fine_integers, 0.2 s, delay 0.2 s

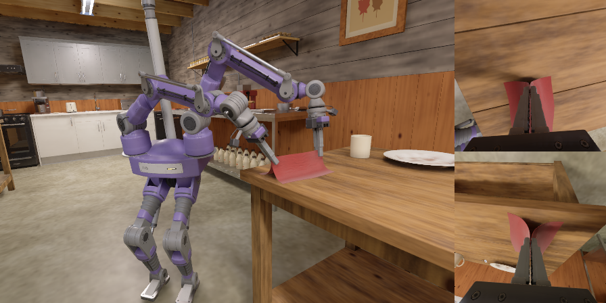R 220 562 811, -29 51 -81, -76 -63 -12, 2. L 85 726 810, 10 8 -99, 76 63 13, 2. Camera 1043 594 1021, -95 -23 -21, -23 97 -4
22026,56173,81120,-24529,10922,7025,238,8456,72581,80968,13134,27888,1746,241

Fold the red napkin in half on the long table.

22549,56663,85881,-22994,9024,4789,502,8984,73034,85637,12397,26287,5666,494
